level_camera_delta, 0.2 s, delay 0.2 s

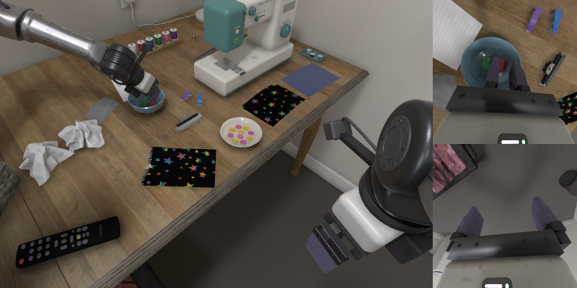R 178 322 136, 2 100 6, 90 -4 44, 94. L -199 521 690, 28 86 44, 84 0 -53, 22. Base. Camera 590, 1 74 67, 100 -2 0

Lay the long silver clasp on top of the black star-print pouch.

R500500500 L571476457503517498540 B500500500
